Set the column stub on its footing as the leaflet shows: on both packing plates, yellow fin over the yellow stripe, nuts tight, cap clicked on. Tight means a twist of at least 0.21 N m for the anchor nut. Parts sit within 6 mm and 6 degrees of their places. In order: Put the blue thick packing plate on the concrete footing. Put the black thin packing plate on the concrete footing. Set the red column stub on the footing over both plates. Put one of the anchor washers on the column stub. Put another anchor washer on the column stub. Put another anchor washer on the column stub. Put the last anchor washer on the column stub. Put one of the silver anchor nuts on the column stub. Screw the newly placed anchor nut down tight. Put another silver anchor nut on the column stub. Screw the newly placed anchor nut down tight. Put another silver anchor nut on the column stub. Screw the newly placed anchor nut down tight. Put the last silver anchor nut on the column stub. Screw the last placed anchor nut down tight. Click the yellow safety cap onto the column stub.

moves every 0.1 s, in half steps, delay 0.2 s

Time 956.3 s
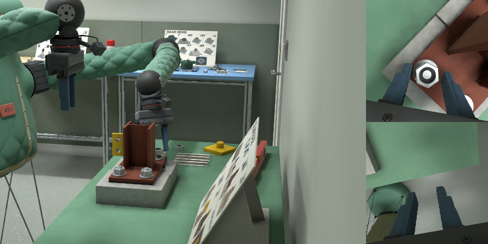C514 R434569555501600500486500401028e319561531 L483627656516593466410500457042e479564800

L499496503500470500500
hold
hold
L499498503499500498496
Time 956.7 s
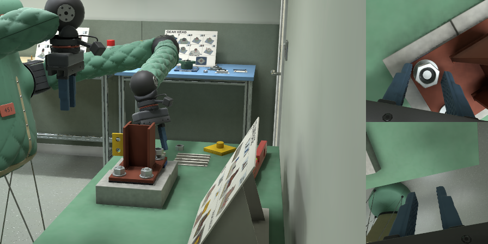C514 R434569555501600500486500401028e319561531 L483627656524593471423500436042e479561797

hold
L496498502
L496498502500500500495
hold
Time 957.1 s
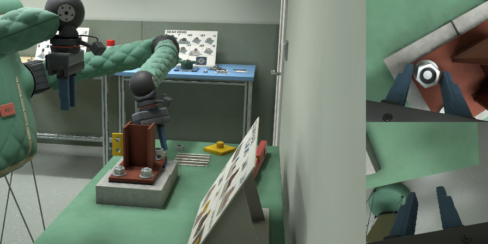C514 R434569555501600500486500401028e319561531 L483627656524593471423500436038e479561797

hold
L499498503500502500496
hold
L497498504500500500496
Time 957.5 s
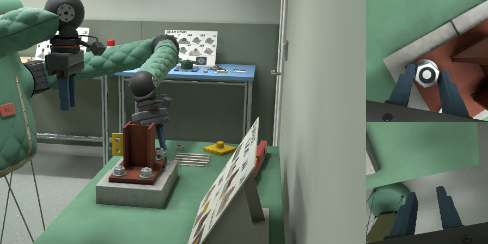C514 R434569555501600500486500401028e319561531 L483627656524593471423500436030e479561797

hold
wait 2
L497498504500516500500
L497498504500532500500e503516505
L497498504500540500500
